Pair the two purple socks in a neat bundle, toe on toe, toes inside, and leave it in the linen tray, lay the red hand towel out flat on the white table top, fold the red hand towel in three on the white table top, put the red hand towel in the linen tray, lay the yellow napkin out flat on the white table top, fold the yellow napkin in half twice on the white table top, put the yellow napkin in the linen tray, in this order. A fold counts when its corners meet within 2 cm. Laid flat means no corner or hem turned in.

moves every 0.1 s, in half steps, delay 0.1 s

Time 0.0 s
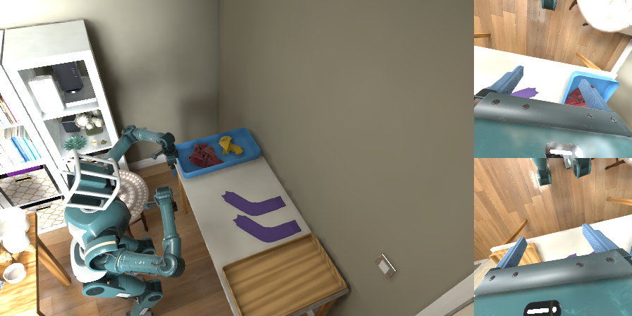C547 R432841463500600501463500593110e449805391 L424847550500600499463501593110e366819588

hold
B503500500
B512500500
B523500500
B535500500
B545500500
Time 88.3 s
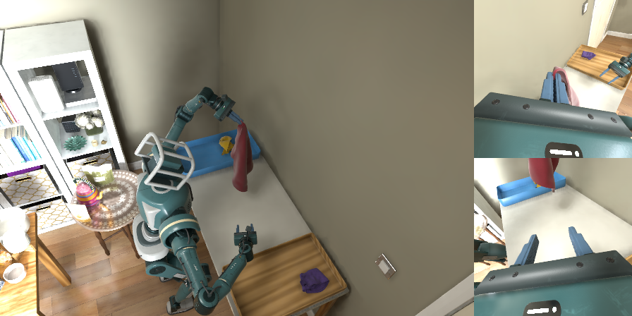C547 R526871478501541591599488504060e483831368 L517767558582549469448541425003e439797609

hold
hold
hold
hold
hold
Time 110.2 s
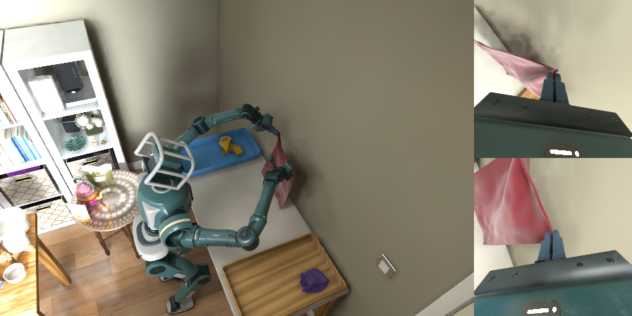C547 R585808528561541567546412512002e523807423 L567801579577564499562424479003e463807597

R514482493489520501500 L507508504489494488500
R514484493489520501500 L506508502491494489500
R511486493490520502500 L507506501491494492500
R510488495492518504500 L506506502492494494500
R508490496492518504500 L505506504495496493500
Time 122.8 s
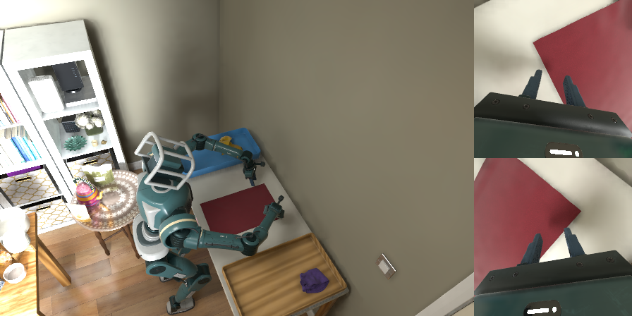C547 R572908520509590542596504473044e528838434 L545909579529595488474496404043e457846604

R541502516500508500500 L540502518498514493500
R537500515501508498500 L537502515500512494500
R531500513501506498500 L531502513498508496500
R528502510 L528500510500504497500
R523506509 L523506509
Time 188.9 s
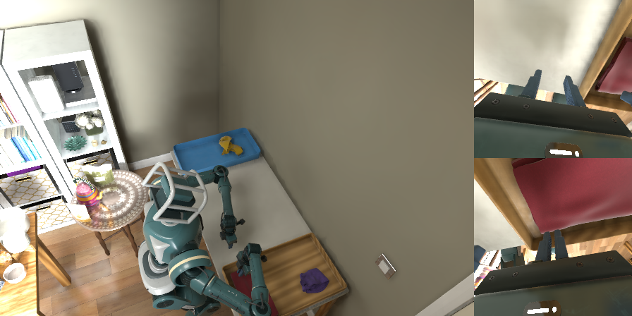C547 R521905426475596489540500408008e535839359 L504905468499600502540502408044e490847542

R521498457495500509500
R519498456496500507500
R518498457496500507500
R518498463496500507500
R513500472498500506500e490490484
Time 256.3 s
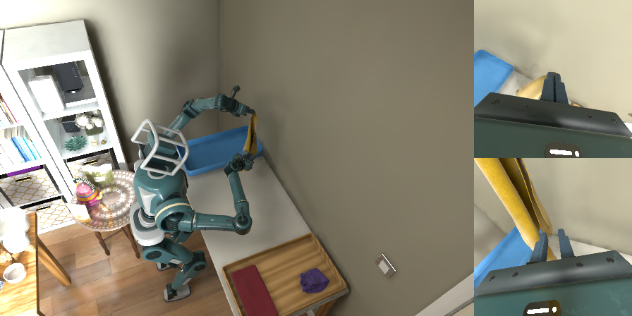C547 R537837570555534576581499442022e520831456 L532769583574556538559474423002e450785605

R511508515
R511508515
R512506513
R511506512
R508506512
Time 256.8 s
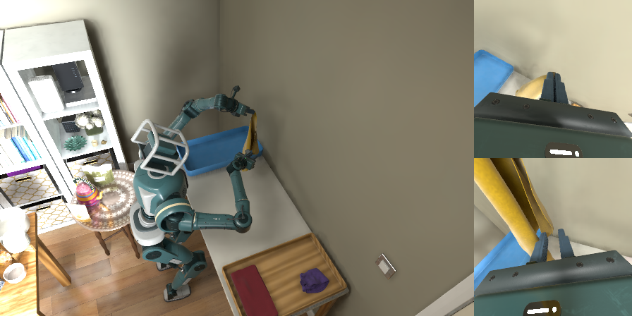C547 R540839574555534576581499442022e520833459 L532770583574556538559474423002e450785605

R507504511
R506504508
hold
hold
hold
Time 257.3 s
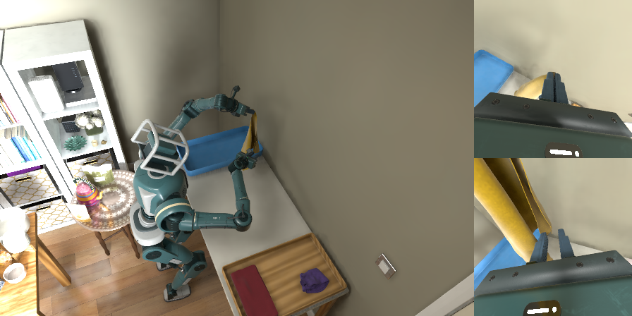C547 R542840576555534576581499442022e520833461 L532770583574556538559474423002e450785605

hold
hold
hold
hold
hold
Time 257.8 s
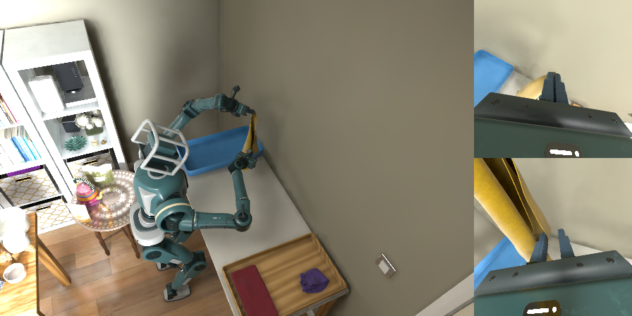C547 R542840576555534576581499442022e520833461 L532770583574556538559474423002e450785605

hold
hold
hold
hold
hold
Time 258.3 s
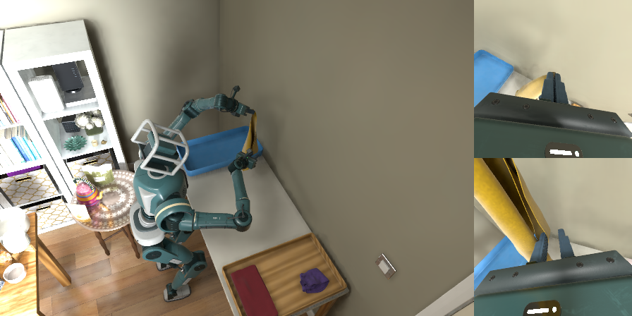C547 R542840576555534576581499442022e520833461 L532770583574556538559474423002e450785605

hold
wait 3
R499500502500500500497
R497500503500500500489
R497500503
R496500505500500500496
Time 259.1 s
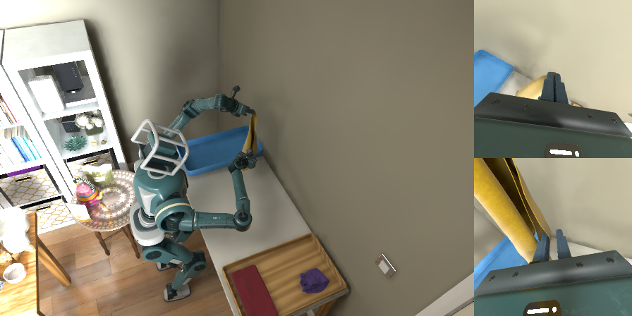C547 R542840576555534576581499442010e520833461 L532770583574556538559474423002e450785605

R495500503
R495500503500500500495
R495500503
R497500503
hold
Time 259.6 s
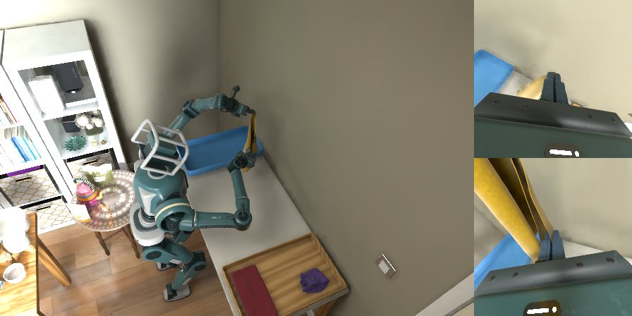C547 R540840577555534576581499442002e520834462 L532770583574556538559474423002e450785605

hold
hold
hold
hold
hold
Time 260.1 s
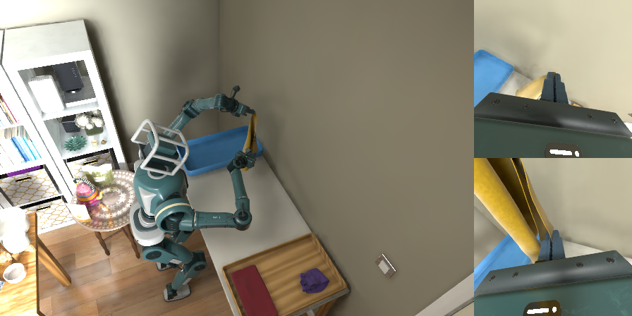C547 R540840577555534576581499442002e520834462 L532770583574556538559474423002e450785605

hold
hold
hold
hold
hold
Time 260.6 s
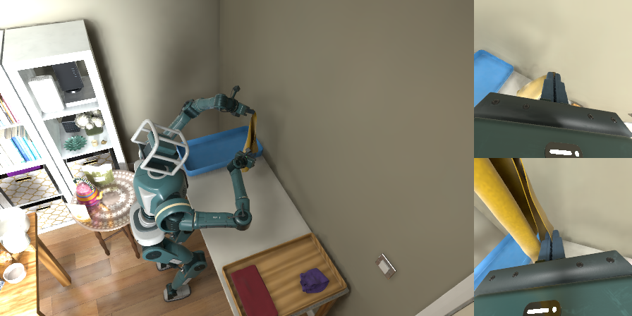C547 R540840577555534576581499442002e520834462 L532770583574556538559474423002e450785605

hold
hold
hold
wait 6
R501498498 L499500502502500501500
R501498496 L499502502503502503500
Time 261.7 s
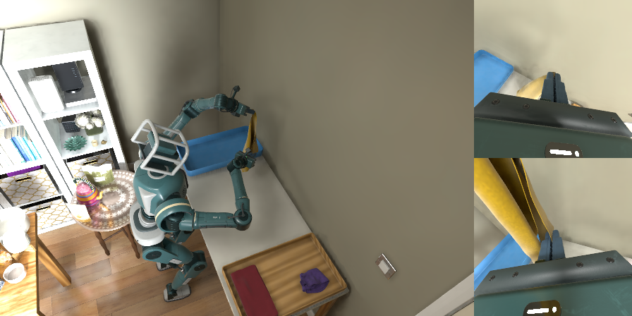C547 R540840577555534576581499442002e520834462 L532770583574556538559474423002e450785605

R503498490497500497500e501490490 L499506504505504504500
R506498484495500496500 L499510507507506504500
R508498481494500495500 L499512510509510505500
R511500478494500495500 L498514512512512508500
R513498475492500494500 L497516513515514507500
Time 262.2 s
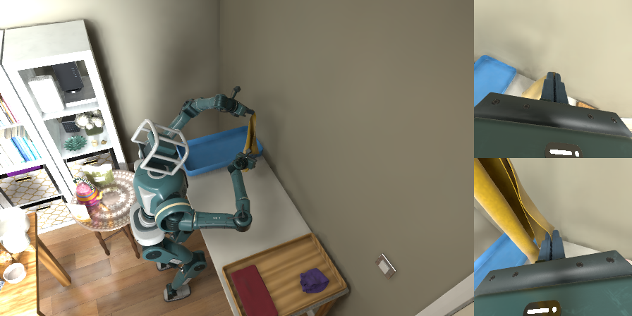C547 R542839574556535575581494442002e520832460 L532772585574556537555482418002e450786608

R512498473491500492500 L498518512515514507500
R513496472489502491500 L498518514516516509500
R513496469489502491500e498480477 L498518514518518510500
R514494468489500491500 L498520514518518510500
R516496469488500490500 L498522514519518508500
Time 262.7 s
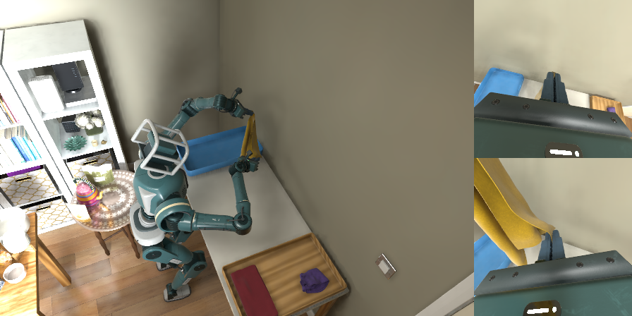C547 R545838566559537571580483442002e520829454 L531776588575556535543498410002e447789613

R516496469488500490500 L500522513521518510500
R515496470486500491500 L500522513521518510500
R513494472486500491500 L499522510518518510500
R512494473486500491500 L499522510518520510500
R513496475486500491500 L502522510519520508500
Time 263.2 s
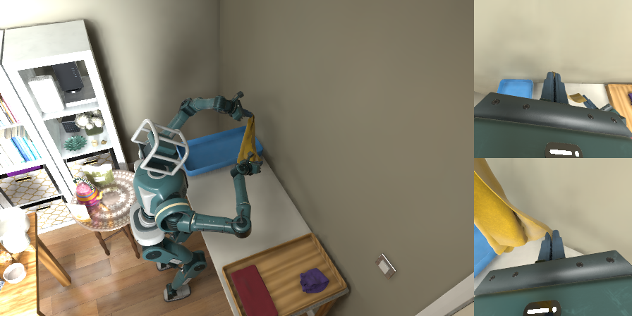C547 R549837558563540567578470445002e519825448 L531782591576557532527518405002e445792618

R512494476485500490500 L504520508519518508500
R514492478482500490500e495474490 L505522507521520510500
R514492478481500489500 L504522508521522510500e490508515
R514492478478500489500 L504524508522522508500
R514490478478500489500 L505524507523524509500
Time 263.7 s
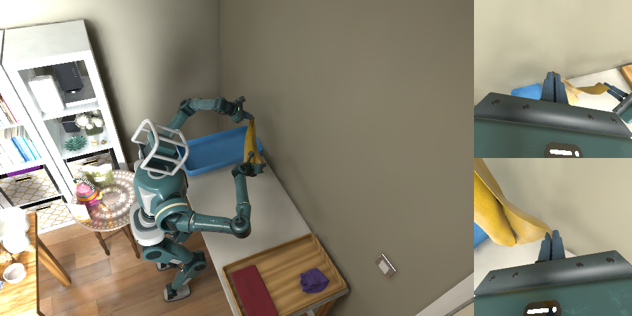C547 R552835552566544561575455451002e517819444 L532788594577557528507537407002e443795622

R514490478478500489500 L505526507523524509500
R517490477475498489500 L506526508523524509500
R515488479473498488500 L506526508525524511500
R514488480473498488500 L505528507525526511500
R514488480473498488500 L506526505525526511500
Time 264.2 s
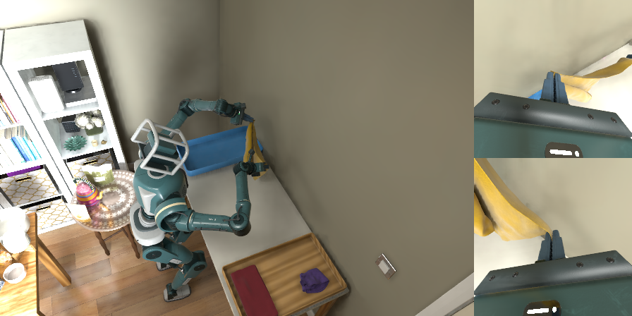C547 R556832547571549551569438464002e516813443 L534795596577558524483556419002e441798625

R515488482474498491500 L506526505525524508500
R514488483475498492500 L506526505525524508500
R511488483475498492500 L506528505523524509500
R510490485475496492500 L507526504522522508500
R510490485477496493500 L507524504522520508500
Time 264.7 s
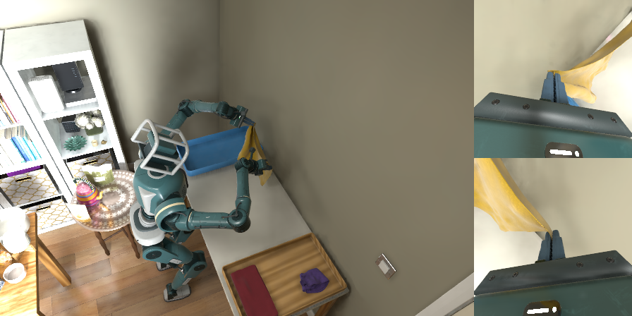C547 R560829542574554540564426482002e515807445 L535802597578560520461570440002e440802628

R510490488478496495500 L506524502523520507500
R510490488478496495500 L506524502525522508500
R509490489477496493500e492476509 L507526501523522509500
R509488489475496495500 L508528499523522509500
R509490489476496498500 L510528498525522508500
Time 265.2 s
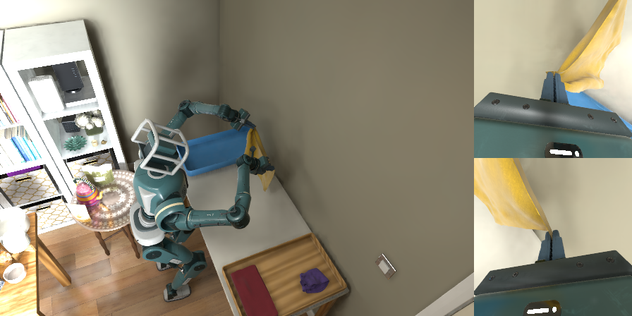C547 R562827539575558531561420501002e514802446 L537809598577562518447577465002e440804629

R509490489476496498500 L508528499525522508500
R509490489476494498500 L510528498523522509500
R509488492477494499500 L510528498523522509500
R509490492477494499500 L510526498522522508500
R508490491477494499500 L507526498520520507500
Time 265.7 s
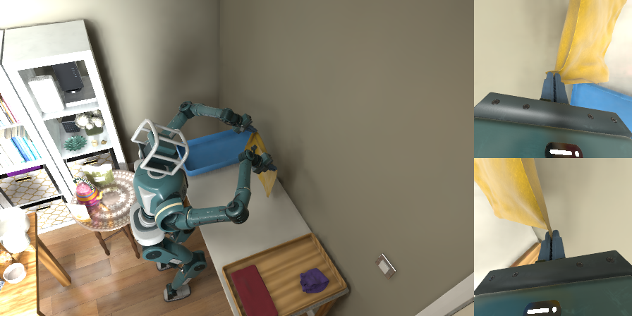C547 R564824537575563522559422521002e512798450 L540816597575564516436577494002e441806629

R506490492480496502500 L506522500519518506500
R505492494483496501500 L506520500518516507500
R504494495484496500500 L507518498513514506500
R505494494487498500500 L505516497512512505500
R503496497492498501500 L503510497509508502500
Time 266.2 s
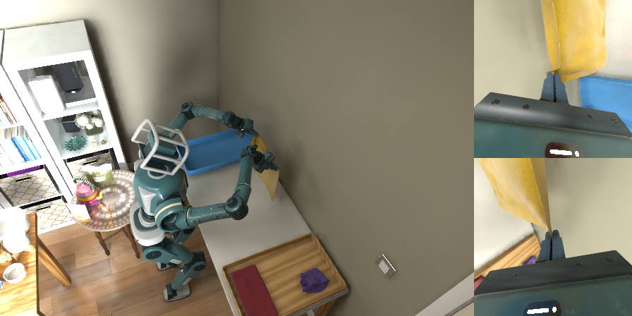C547 R566822535574566514558427536002e511795453 L542822597574566515433572516002e442808629

R501498498494498500500 L501506498504506501500
hold
hold
hold
hold
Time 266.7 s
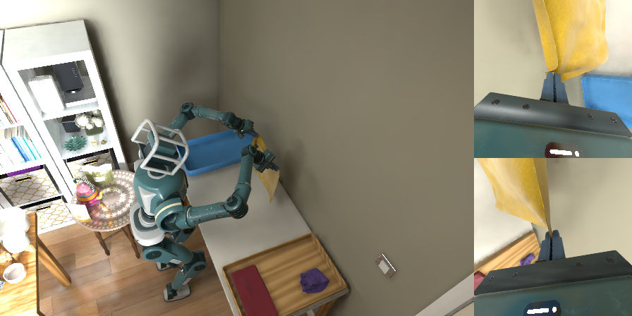C547 R566822535574566512558428539002e511795454 L542823597574566514433571520002e442808629

hold
hold
hold
hold
hold
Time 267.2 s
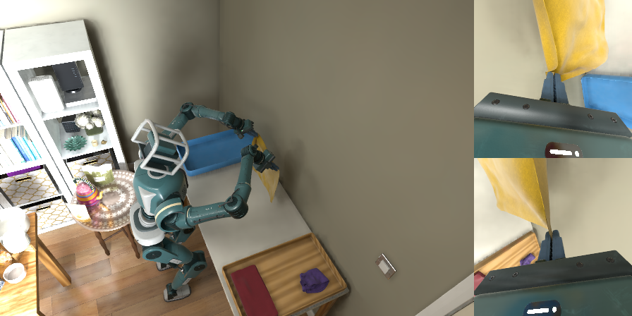C547 R566822535574566512558428539002e511795454 L542823597574566514433571520002e442808629

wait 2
R501502498 L499502502504504501500
R501506498500500503500 L500506503507510504500
R501508498499500504500 L500508503509514508500
R501508498498500506500 L499510504509516508500
R500510497498500506500 L499512504511520509500
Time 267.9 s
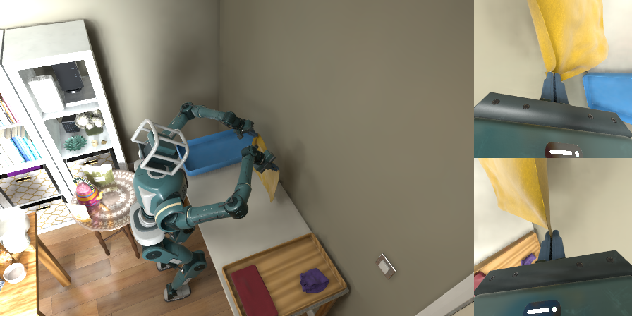C547 R567823535573568512559429539002e511795454 L542824597573567513432568527002e442808629

R501512496499500507500 L499512504511522509500
R504514495499500507500 L499512504512524510500
R504514495499500507500 L500512506514524509500e496498502
R501514496498500509500 L499514507514524509500
R501512496498500509500 L498512506512524508500
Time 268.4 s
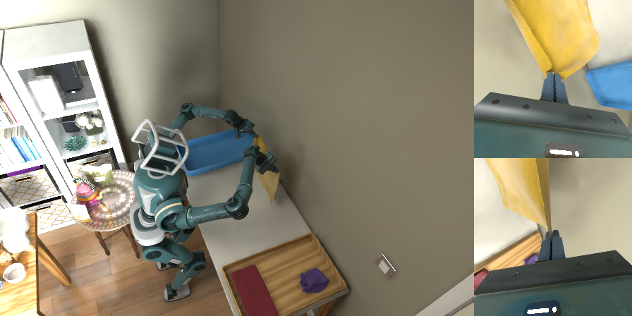C547 R567826534568572511563433539002e512796454 L542827598569572506435559547002e441809630

R503512497499500507500 L498512506511524509500
R503512497499500507500 L500512506509524508500
R501512496499498507500 L500512506510522506500
R501510496 L499510504509520505500
R503508497499500504500 L497508503507516504500
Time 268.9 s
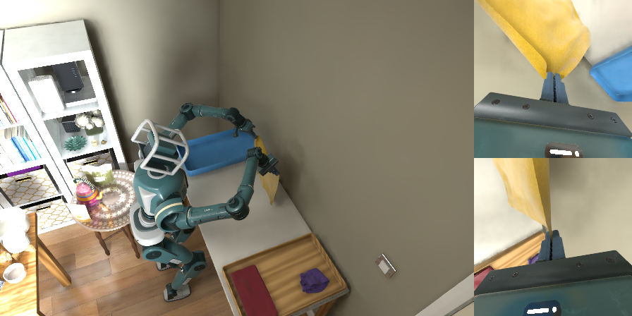C547 R568829533563577511568439540002e513798454 L542830600564577498443549566002e441810630

R501506498 L499506504505512504500
L500504503503508503500
R498502499499500502500
hold
hold
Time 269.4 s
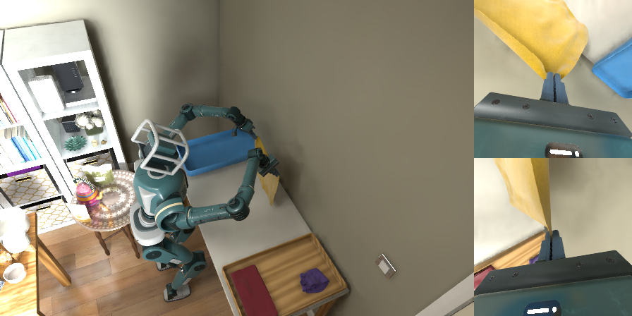C547 R568831533561578510569440541002e513798454 L541832600562578495449545574002e441811630

hold
hold
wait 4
R498510499 L496512499
R494524498 L491526498
R490542494500500503500 L487542497500500503500
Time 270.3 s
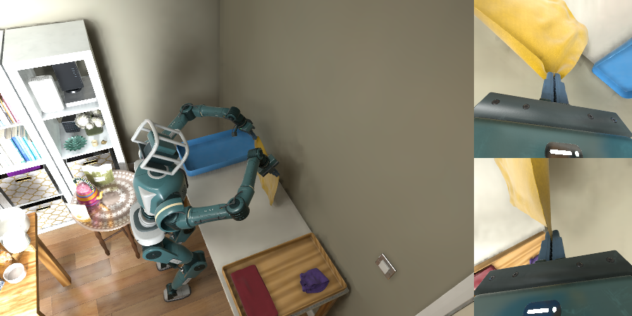C547 R568831532561578510569440541002e513799454 L541833600562578495449545573002e441811630

R485552490499500504500 L484552494502500504500
R482554487499500504500 L478554492502500504500
R481548489499500504500 L475548492499500504500
R475538489499500504500 L472534492499500504500
R472530487499500504500 L471528491
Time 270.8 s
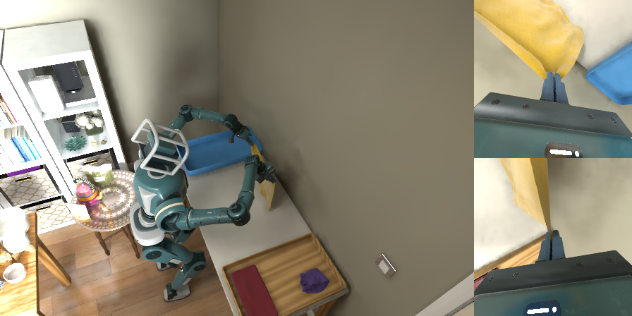C547 R564843530559580510571442541002e514803450 L536845598560580495448543574002e438816633

R469520484499502504500e497498485 L467522490500502503500
R466518484499500507500 L463518487499502504500
R463516485499500507500 L459516486499502504500
R460518482500500506500 L459518486500502506500
R457518482500500506500 L459518486
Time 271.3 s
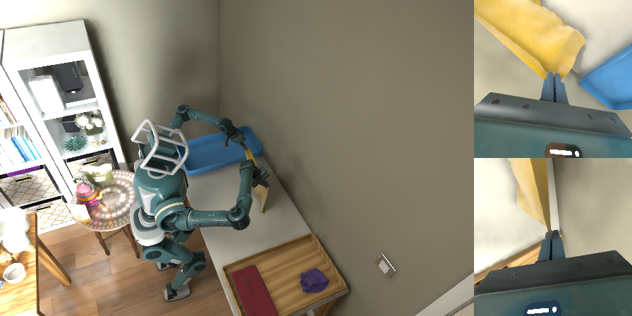C547 R555850527555583510573446541002e514804446 L527851595557582494448542574002e433818636

R457520482499500507500 L458520485500502506500
R460524482499500507500 L458524485500504506500e477500509
R460526482499500507500 L459526486500504506500
R459528481499498507500 L459528486500504506500
R457528482499498507500 L456530487500504506500
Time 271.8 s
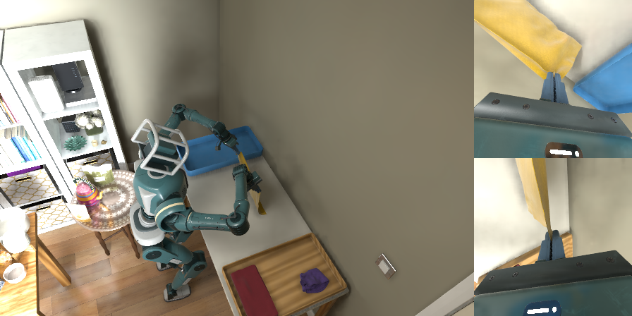C547 R544855523551585511576449541002e513806440 L516857591554584492449540576002e427819639

R457532482499498507500e497504485 L456532487500504506500
R459536484498498506500 L458534485499504507500
R459536484498498506500 L458536485499504507500
R459536481498498509500 L458536485501504508500
R459536481499498510500 L458536485501504508500
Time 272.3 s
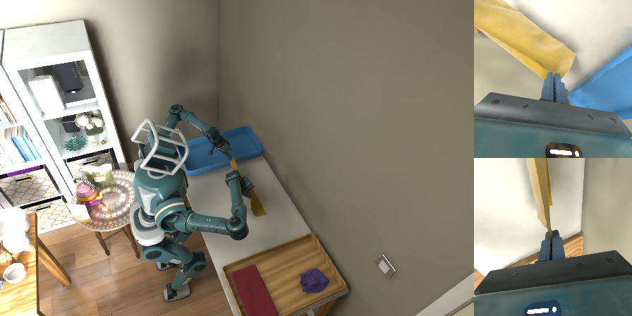C547 R533864518546588512577454543002e513808436 L505865586549586490450538578002e422822641

R457540482499498510500 L458538485499504507500
R457542482498498509500 L458540485499504507500
R457544482498496509500 L458544485499504507500
R457544482499498510500 L459546484499504510500
R460546482499498510500 L457548482499504510500
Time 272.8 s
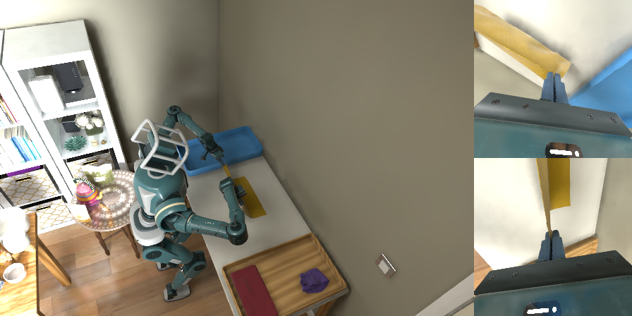C547 R522874514539591512580460545002e513813433 L494876582543589487451535579002e418826642

R460548482499498510500e499518489 L458548485499504510500
R459550484501498511500 L459550486497506510500e490512502
R459550484501498511500 L460550485497506510500
R460550482498496512500 L460548485497506510500
R462550483498496512500 L459548486498504512500
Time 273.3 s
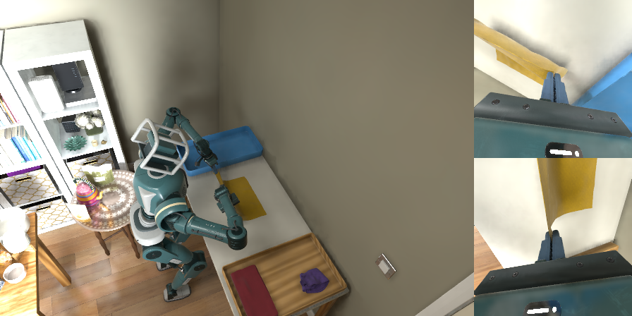C547 R511887509530594514582467546002e513819430 L483889578535592483451533581002e415830643

R463548485500498513500 L463546487499504510500
R463550485500498513500 L462550486499504510500
R463552485500496513500 L462552486498506512500
R463552485498494514500 L463550487498506512500
R465552486498494514500 L465550489498504512500
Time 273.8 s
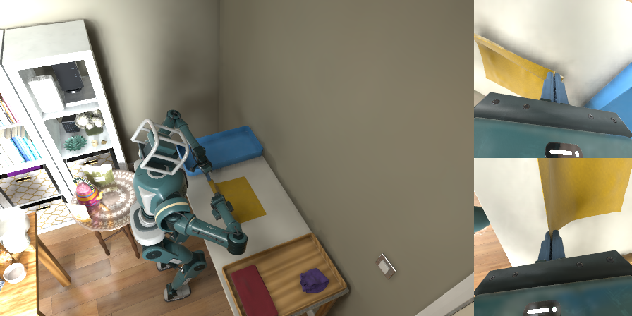C547 R501900505519597514584476549002e513827428 L473902573525595480452530583002e414835643

R469546487498496512500 L469546490499504510500
R475538489498498509500 L475538492499502510500
R481530492499498507500e500510503 L481530494501502508500
R487524494498498506500 L487524497500502506500e510504498
R491518495 L491518498502500504500
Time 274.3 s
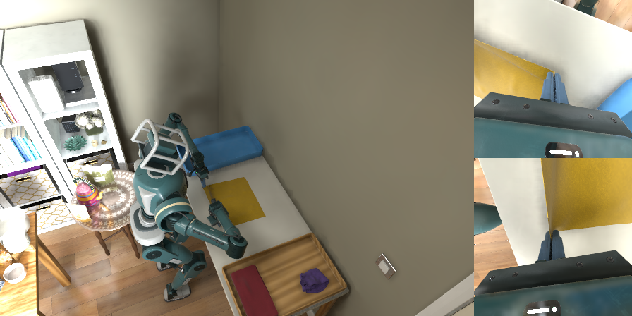C547 R493912503509599513584485552002e513833427 L465913571516596478452527584002e415840642

R495512496 L494512500
R498506499
hold
hold
hold
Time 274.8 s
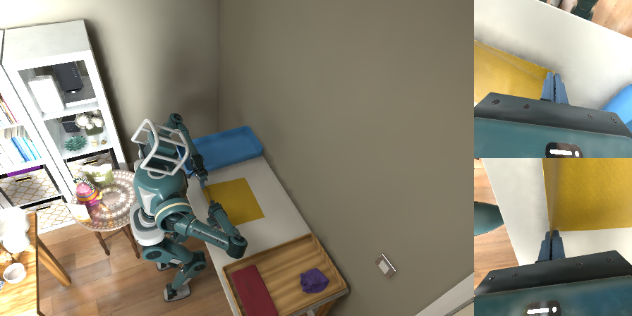C547 R491914502508599513584487553002e513835428 L463916570514597478452526584002e416841642

R501504498499500502500 L499504502502500501500
R500508497497500503500 L497508500
R495512496497500503500 L496514499505498504500
R494516495495498503500 L493516499506496505500
R494518495493498505500 L491518498506494505500
R493518496495498506500 L490520497506494505500
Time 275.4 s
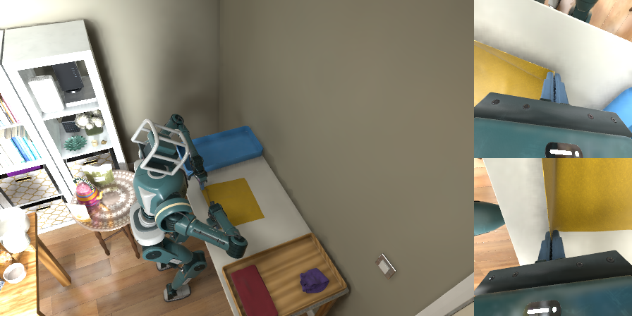C547 R490917501505599511584490553002e513836429 L462918569512597480450523584002e418842641

R491516495495498506500 L491518498506494505500
R493514496495496506500 L494512498507494504500
L497506500506496502500
R498502499
R500500497499500502500
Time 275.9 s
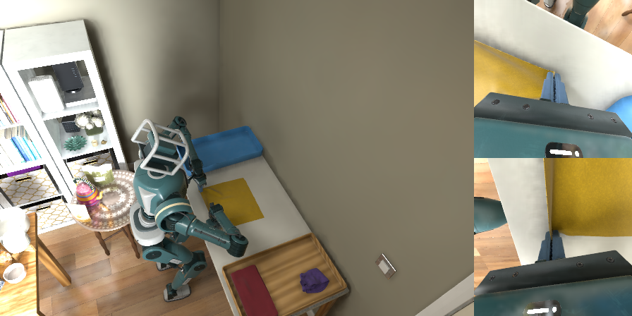C547 R488921501500600507583496555002e514838431 L460922569509598485445517582002e422845640

R501500498
hold
hold
R498500499497498503514 L499502502505498504515
R494502498495496506513 L497502503508496506513
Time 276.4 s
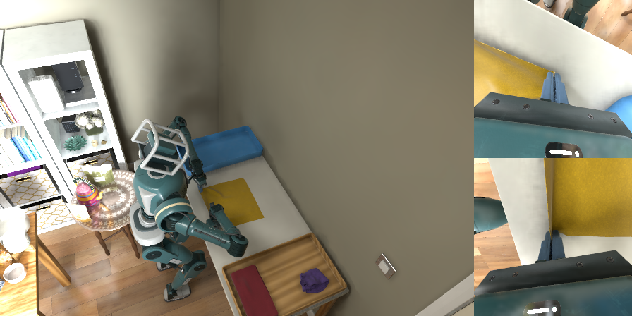C547 R488921501500600506583497555002e514837431 L460922569509598486445517582002e422845640

R491502495494494508500 L495502506509492505500
R488500492494492508506 L492500509510490506505
R485500490492492509500 L487500510511488509500
R482500487491492511508 L487500512512486510507
R482500487491492511500 L486500517511484509500
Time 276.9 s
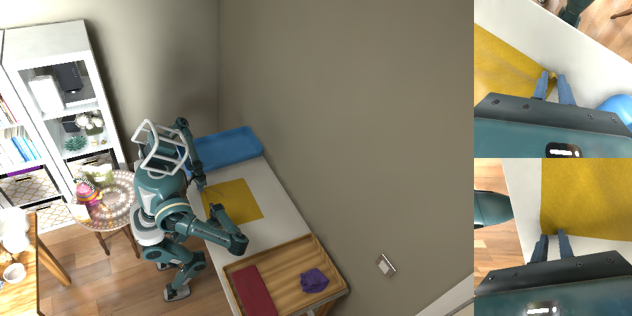C547 R485921499493600501580505560020e515837433 L458922571504600494439507579020e426846638

R482498487492492509504 L486500517511482509505
R486498488493490505500 L488500511508482506500
R491498492495488503504 L492500506505482504504
R498494496497484500500 L497494503502482501500
R501488498498480499503 L500488500500480500503
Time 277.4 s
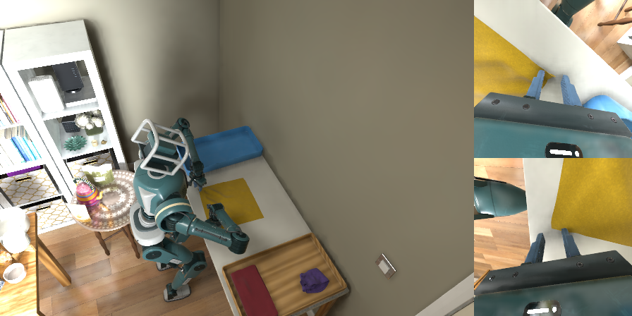C547 R481921496487599493574515566034e515837435 L455922574498600502427497568034e427846638

R504478501501476496500e505476510 L503478497498476499500
R507470501504470495504 L504470495498474499504
R509466502504466495500 L506464492498474496500
R510464501504466495500 L505464491498476496500
R509464502505468494500 L505464494498478496500
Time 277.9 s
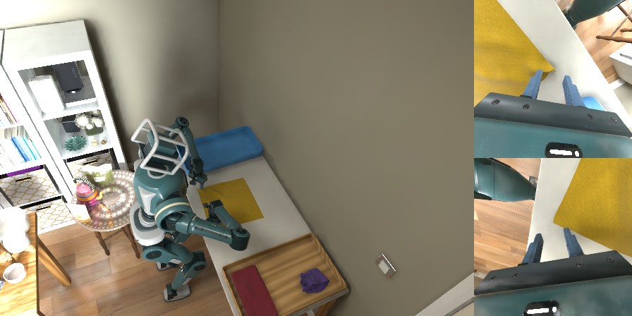C547 R482915496492599492556512582041e516831436 L455916573499600501414498551041e426844638

R507468501504472495503 L504468495498480499503
R506476502503480497500 L504476495498486499500
R503484503501488498500 L504484498498492499500
R502492501501494498500 L501492498
L500498500500498500500
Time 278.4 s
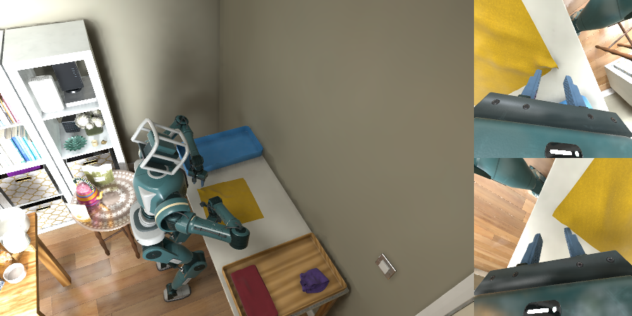C547 R484907496497600494537507593044e516826435 L457908572501600499407501537044e426842639

R500500500 L501500498
hold
L500500500
hold
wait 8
L504502501500500500496
